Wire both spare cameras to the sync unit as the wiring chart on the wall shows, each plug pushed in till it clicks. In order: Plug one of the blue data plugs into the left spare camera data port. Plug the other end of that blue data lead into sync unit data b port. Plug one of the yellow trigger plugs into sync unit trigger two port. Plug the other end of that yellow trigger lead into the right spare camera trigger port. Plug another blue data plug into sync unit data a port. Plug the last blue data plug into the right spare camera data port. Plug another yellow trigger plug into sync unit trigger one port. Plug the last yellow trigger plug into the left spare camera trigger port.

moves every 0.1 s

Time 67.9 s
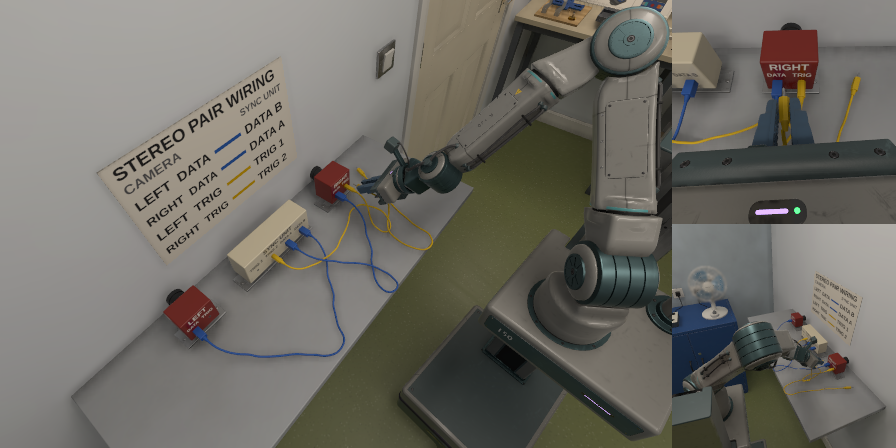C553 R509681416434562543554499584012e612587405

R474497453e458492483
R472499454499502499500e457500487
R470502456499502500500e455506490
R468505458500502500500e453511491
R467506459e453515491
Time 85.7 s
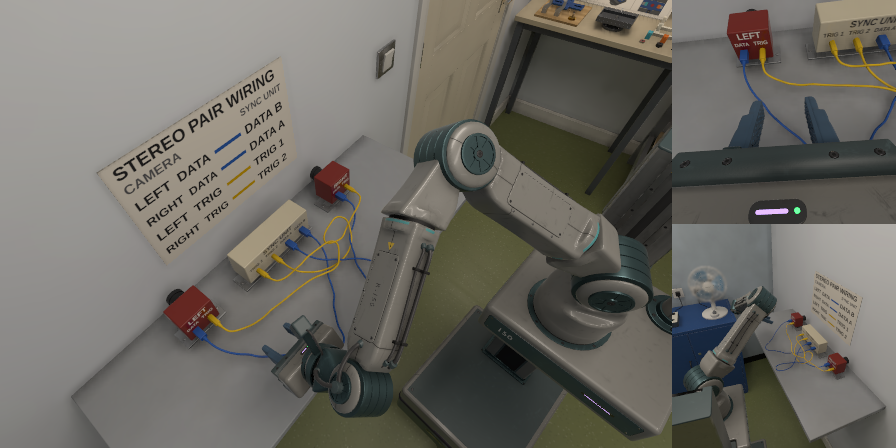C553 R467675319436557552563500577044e541602357

hold
hold
hold
hold
hold
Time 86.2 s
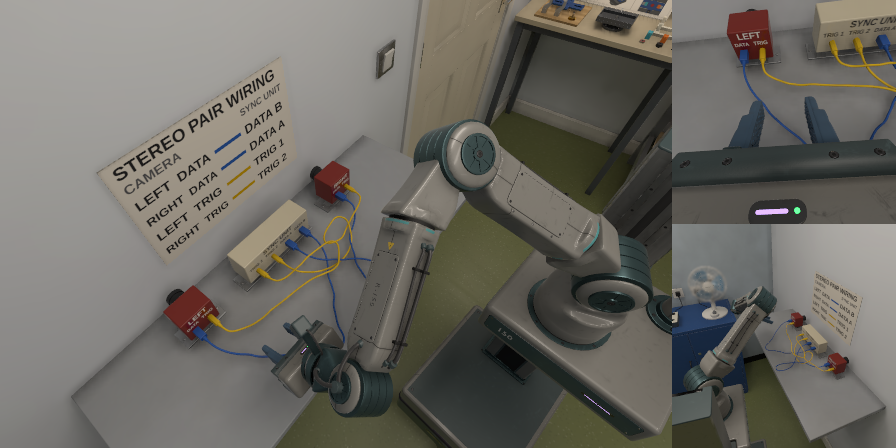C553 R467675319436557552563500577044e541602357

done
